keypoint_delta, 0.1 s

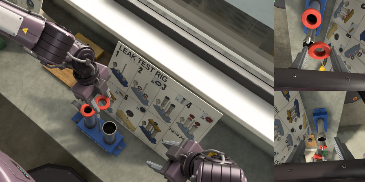R 130 704 155, -46 81 37, -63 0 -78, 64. L -41 729 322, 27 95 -17, 54 0 84, 48. Base. Camera 970, 9 89 44, 100 -10 0

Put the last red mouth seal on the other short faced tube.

R500500500 L518503465496499492507499509 B500500500
